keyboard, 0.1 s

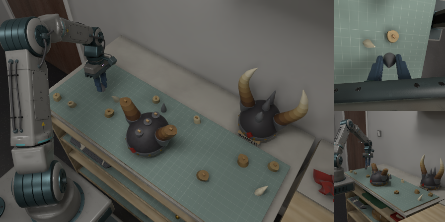R -255 905 801, 5 97 -25, -44 -20 -87, 25. Base. Camera 1042, 1 80 60, 100 -2 0

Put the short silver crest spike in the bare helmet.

> d8 r15 s12 k4 q2 x11
